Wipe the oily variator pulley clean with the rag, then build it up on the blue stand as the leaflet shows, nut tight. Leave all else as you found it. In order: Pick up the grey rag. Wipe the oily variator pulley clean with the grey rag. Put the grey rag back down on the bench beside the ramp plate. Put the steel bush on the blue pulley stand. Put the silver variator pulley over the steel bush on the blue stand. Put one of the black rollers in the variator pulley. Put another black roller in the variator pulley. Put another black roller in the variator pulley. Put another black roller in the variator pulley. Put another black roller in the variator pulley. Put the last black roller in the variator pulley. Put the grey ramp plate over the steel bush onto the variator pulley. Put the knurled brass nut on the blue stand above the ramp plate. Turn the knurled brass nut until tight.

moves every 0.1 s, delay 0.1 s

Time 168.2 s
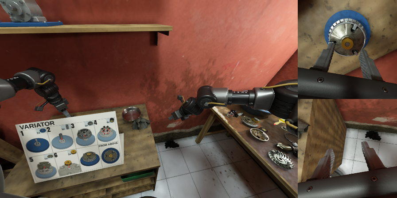C539 R539633366474587543586500552055e607548309 L358626366500600500419500558051e364544307

L509457511e515471508
L510460512e519471511
L508467511e519476510
L505477507e514484507
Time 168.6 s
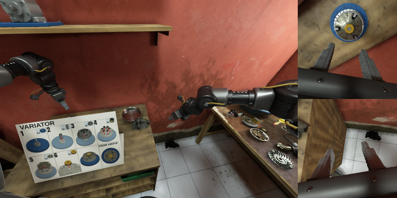C539 R539633366474587543586500552055e607548309 L361610371500600500419500558051e371533311

L503488504
L501496501
hold
hold
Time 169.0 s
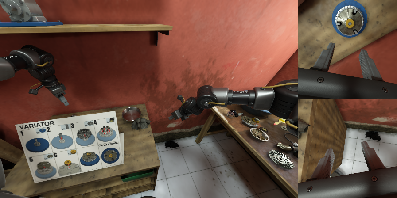C539 R539633366474587543586500552055e607548309 L362607372500600500419500558051e373531312

hold
hold
hold
hold
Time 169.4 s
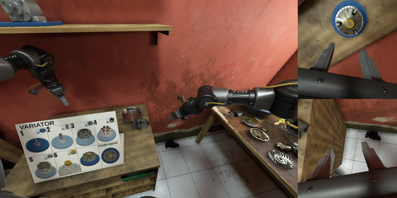C539 R539633366474587543586500552055e607548309 L362607372500600500419500558051e373531312

hold
hold
hold
hold
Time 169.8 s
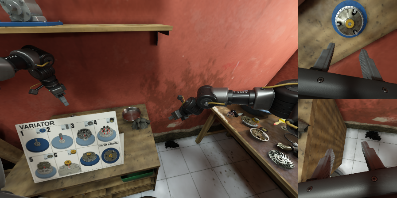C539 R539633366474587543586500552055e607548309 L362607372500600500419500558051e373531312

done
